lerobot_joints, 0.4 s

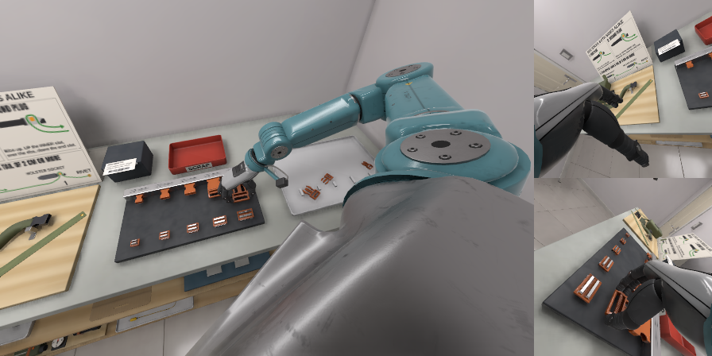R joints 69 75 -92 127 60 -34 5, 384 -239 41, 6 -2 -100, 60 80 2, 45, tips 16 11 124, 24 70 126, 6 71 126. L joints 52 36 -24 129 41 -115 44, 462 226 227, 0 0 -100, -100 0 0, 96, tips 15 12 123, 21 -106 124, 4 -106 125. Torso joints 330. Base. Head -49 52. Camera 110 -57 530, 41 -47 -78, -75 -66 0
{"right_j1.pos": 69.4, "right_j2.pos": 75.5, "right_j3.pos": -92.2, "right_j4.pos": 126.5, "right_j5.pos": 60.1, "right_j6.pos": -34.0, "right_j7.pos": 5.0, "right_grip.pos": 47, "right_thumb_x.pos": 15.7, "right_thumb_y.pos": 10.7, "right_thumb_z.pos": 124.3, "right_index_x.pos": 24.0, "right_index_y.pos": 70.2, "right_index_z.pos": 125.6, "right_middle_x.pos": 6.4, "right_middle_y.pos": 71.3, "right_middle_z.pos": 125.6, "left_j1.pos": 51.7, "left_j2.pos": 36.2, "left_j3.pos": -24.1, "left_j4.pos": 129.0, "left_j5.pos": 40.9, "left_j6.pos": -114.9, "left_j7.pos": 43.9, "left_grip.pos": 100, "left_thumb_x.pos": 15.2, "left_thumb_y.pos": 12.0, "left_thumb_z.pos": 123.1, "left_index_x.pos": 21.2, "left_index_y.pos": -105.7, "left_index_z.pos": 124.2, "left_middle_x.pos": 4.1, "left_middle_y.pos": -106.2, "left_middle_z.pos": 125.3, "t1.pos": 330.2, "forward.pos": 0.0, "left.pos": 0.0, "turn_left.pos": 0.0, "pan.pos": -48.7, "tilt.pos": 51.5}

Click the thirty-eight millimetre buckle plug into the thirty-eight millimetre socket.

{"right_j1.pos": 70.5, "right_j2.pos": 74.6, "right_j3.pos": -92.1, "right_j4.pos": 122.9, "right_j5.pos": 65.2, "right_j6.pos": -33.5, "right_j7.pos": 0.1, "right_grip.pos": 31, "right_thumb_x.pos": 15.7, "right_thumb_y.pos": 34.7, "right_thumb_z.pos": 121.3, "right_index_x.pos": 22.2, "right_index_y.pos": 59.3, "right_index_z.pos": 122.7, "right_middle_x.pos": 6.4, "right_middle_y.pos": 60.3, "right_middle_z.pos": 121.6, "left_j1.pos": 51.8, "left_j2.pos": 36.1, "left_j3.pos": -24.3, "left_j4.pos": 128.9, "left_j5.pos": 40.8, "left_j6.pos": -114.9, "left_j7.pos": 43.8, "left_grip.pos": 100, "left_thumb_x.pos": 15.2, "left_thumb_y.pos": 12.0, "left_thumb_z.pos": 123.1, "left_index_x.pos": 21.2, "left_index_y.pos": -105.7, "left_index_z.pos": 124.2, "left_middle_x.pos": 4.1, "left_middle_y.pos": -106.2, "left_middle_z.pos": 125.3, "t1.pos": 330.2, "forward.pos": 0.0, "left.pos": 0.0, "turn_left.pos": 0.0, "pan.pos": -48.7, "tilt.pos": 51.5}
